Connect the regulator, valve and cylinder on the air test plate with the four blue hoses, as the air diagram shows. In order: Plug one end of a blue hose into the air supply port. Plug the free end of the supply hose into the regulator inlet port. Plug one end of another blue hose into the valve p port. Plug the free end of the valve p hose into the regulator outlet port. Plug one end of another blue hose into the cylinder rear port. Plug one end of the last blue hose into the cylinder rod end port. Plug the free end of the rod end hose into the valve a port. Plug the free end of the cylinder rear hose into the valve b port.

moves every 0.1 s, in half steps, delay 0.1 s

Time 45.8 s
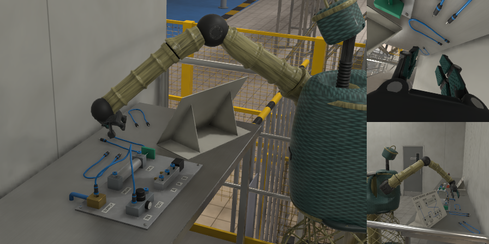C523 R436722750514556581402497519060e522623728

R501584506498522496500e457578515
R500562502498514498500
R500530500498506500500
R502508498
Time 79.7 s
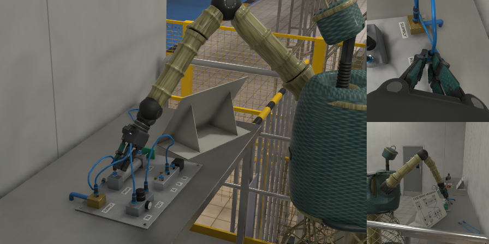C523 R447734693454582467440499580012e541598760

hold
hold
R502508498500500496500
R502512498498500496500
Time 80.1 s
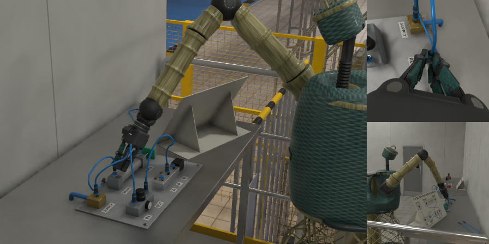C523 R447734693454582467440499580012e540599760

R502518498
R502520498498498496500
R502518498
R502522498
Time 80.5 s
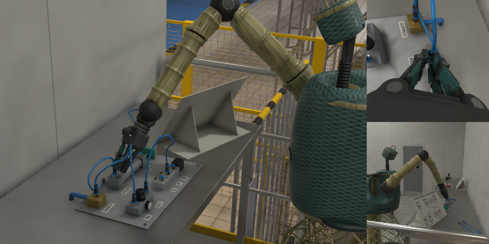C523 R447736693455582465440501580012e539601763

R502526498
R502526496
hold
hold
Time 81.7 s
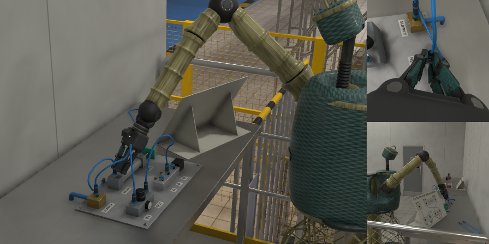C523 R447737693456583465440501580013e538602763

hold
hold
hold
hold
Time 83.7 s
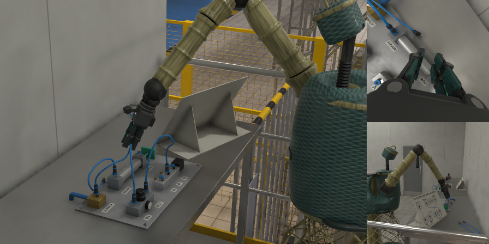C523 R454725724461592493487502599026e554587764

R500492552502536484500
R502492552500536484500
R500492550498536484500
R498494553498534482500
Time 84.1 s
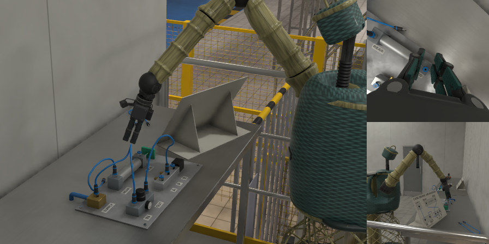C523 R454723736471596502514502599026e554587766

R496494553496534482500
R496494551496534482500
R498494551494534483500
R496496551492534483500e490520535
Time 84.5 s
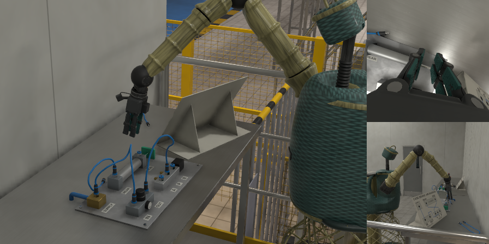C523 R453722747485599505539501592026e552590771

R494496553492534483500e488524540
R494496555490532483500
R496496553488532483500
R496496553488532485500
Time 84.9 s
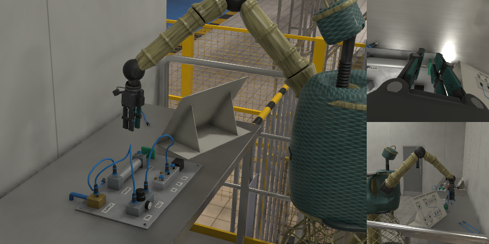C523 R452721759498600500561501579026e550595780

R494496555488532485500
R494496557484532486500
R495498559482532486500
R495498561482532486500
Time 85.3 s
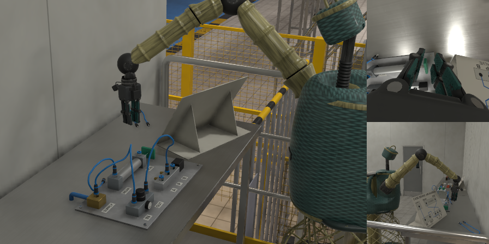C523 R451720771508599488579501562026e549601790

R495498561483530488500e501538560
R495498561481530488500
R497502563479530490500
R495502565477530491500
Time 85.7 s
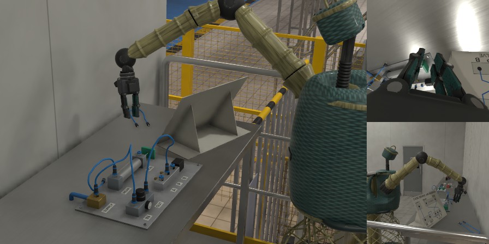C523 R450720784513595472591500542026e549610803

R495502567477530493500
R498504569475530493500
R500504570475528495500
R498506573475528497500
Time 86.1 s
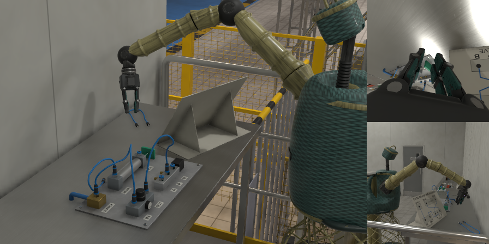C523 R449720799510588453598500520026e552619816

R498510575473528497511
R499514577472528499500e524562572
R501520580472526499520e526568572
R501524584472526501500
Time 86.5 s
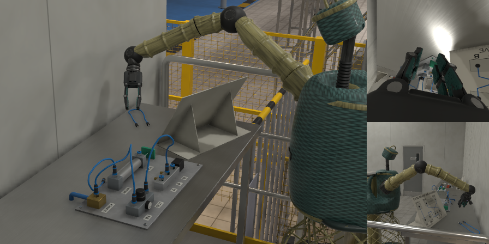C523 R448723815500577436600500500040e557632831

R501538582472526503512
R503552578472524505500
R503558562476520505500
R502556536484514504500
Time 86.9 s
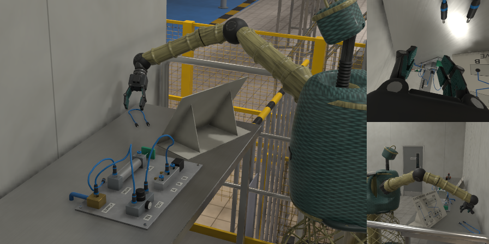C523 R449732833486562423598500482060e560648842

R501540512492508503500
R502514500
R501498494
hold
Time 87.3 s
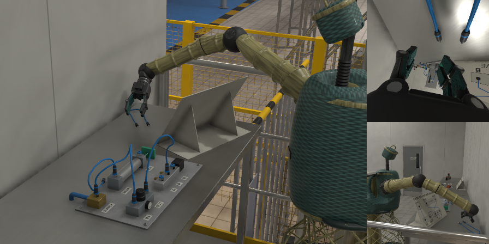C523 R449739837481557420597500477060e561652844

R499496490
hold
R499498494
R500498496
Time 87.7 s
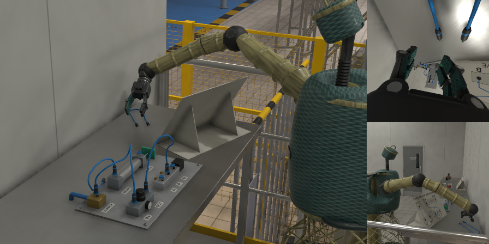C523 R448739836481557420597500477060e561651844

R500500498
R502502502
hold
hold
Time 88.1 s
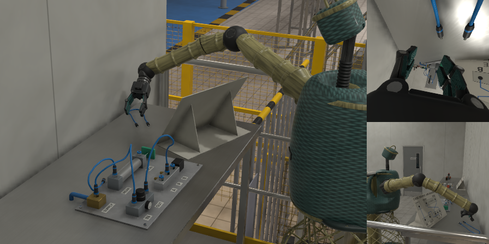C523 R448739835481557420597500477060e561652844

R500500498500498500474
R506518501500486500500
R511540507500476500500
R509552507502478500500
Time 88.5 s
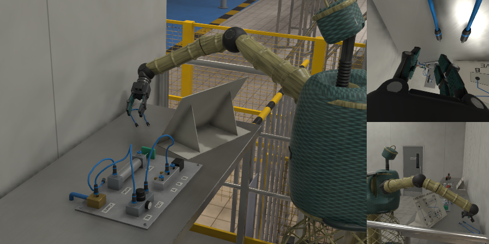C523 R449742837486557419599500483033e556657842

R507548505502484500500
R504534504500492500500
R502520502
R500508498
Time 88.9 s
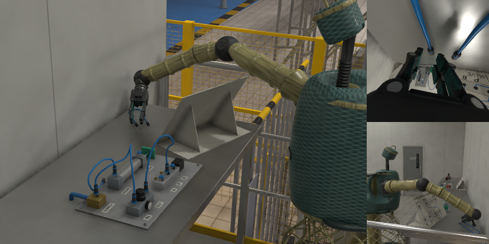C523 R450751838494557418600500493034e552664840

hold
hold
R501500492
R503500490500500500466
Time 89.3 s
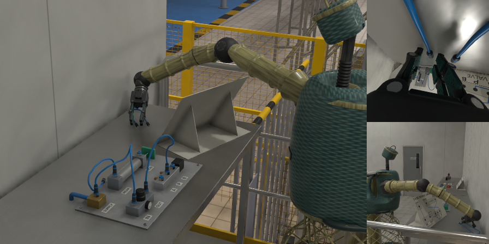C523 R450751838494557418600500493034e552664840

hold
hold
hold
hold
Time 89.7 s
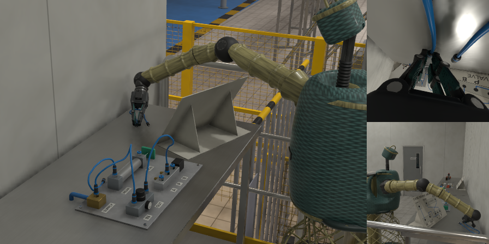C523 R451751837495557418600500493013e552663840

hold
R499476488502500500500
R495454474506498501500
R491438457520498502500
R489436439532496502500
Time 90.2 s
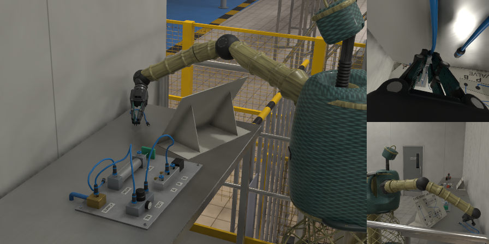C523 R450746834495560420600501494013e554654839

R486438429539494504500e510394463
R486448427539494504500e503402453
R488456429539492504500
R486460433539490506500
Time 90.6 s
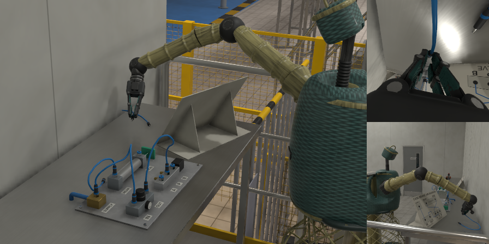C523 R447734820495579439600505498013e555631829

R487466439537490506500
R490472445537490506500
R490476445535488508500
R489474437535486508500
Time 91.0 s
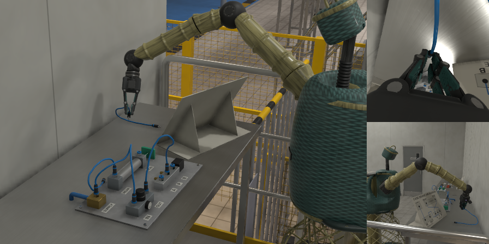C523 R444728807495593463599509508013e552614812

R491472435535484508500
R493474436535482510500e494440408
R496478442533482510500
R498482444531480511500
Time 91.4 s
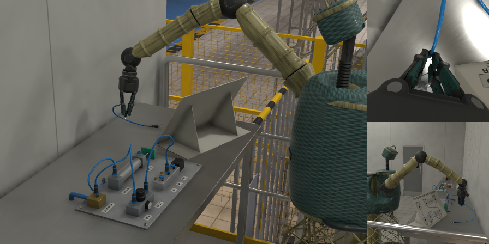C523 R443722794491599487596512524013e550601792

R500484442530478513500
R501482441528478513500
R506484445528476513500
R506486447526474513500
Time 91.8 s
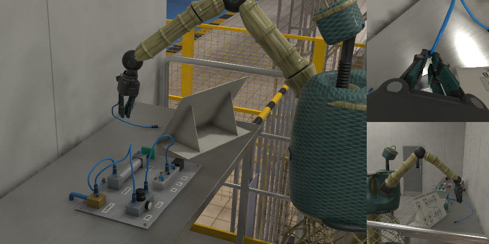C523 R442719782482598506590514542013e551591772

R508490447524474513500
R510490447522472514500
R514492448521470512500
R517494450519470512500
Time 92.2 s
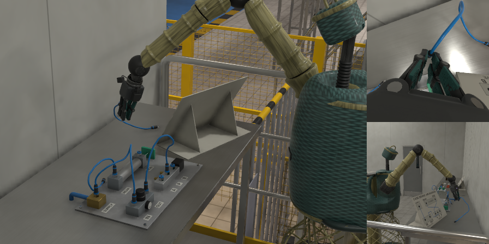C523 R444717771470594517577514562013e555585754

R519496452517468512500
R521498453515466512500
R523500453513466511500
R525502455513466509500
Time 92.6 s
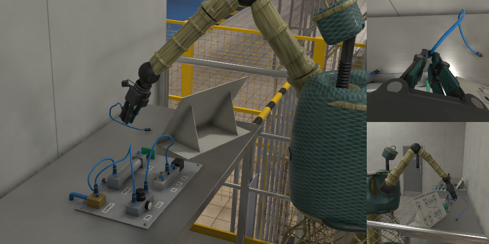C523 R448716760457588520559511580013e560580741

R527504457511464509500
R530506458511464507500
R532508458509464505500
R532508458507462505500
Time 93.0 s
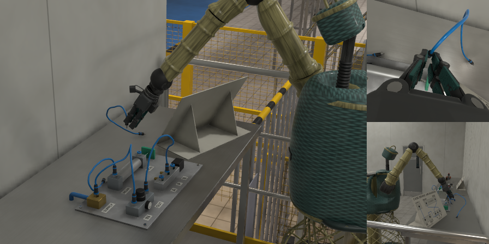C523 R455717751447584514535506594013e564578733

R532510458506462503500
R532510458506462501500
R531512456506462499500
R531516454504462500500e504494520
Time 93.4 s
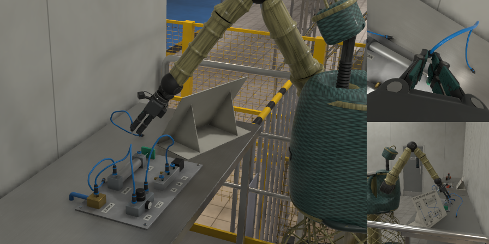C523 R461719742443582503507501600013e567576734

R528522459502470500500e496502502
R522528467502480498500e491506491
R512520481e491506493
hold
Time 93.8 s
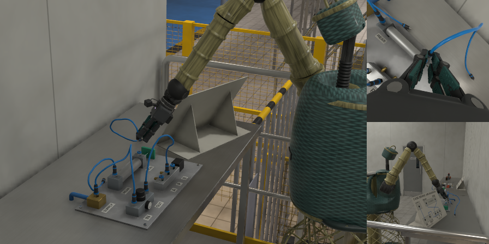C523 R467724734444583493487499599013e566577732

hold
hold
hold
hold
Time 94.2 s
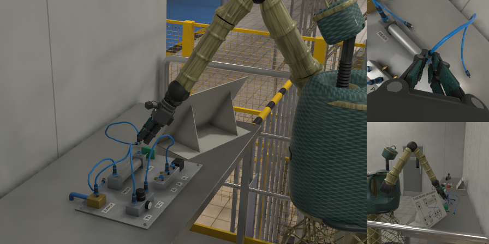C523 R467725734444583493487500599013e566576733

R500500502
R500500504
R500500504
hold
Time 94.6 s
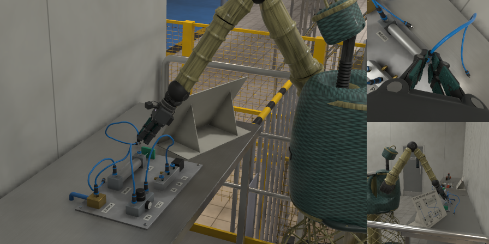C523 R467725734444583493487500599013e566577733

hold
hold
R500502500500498502500
R502516500
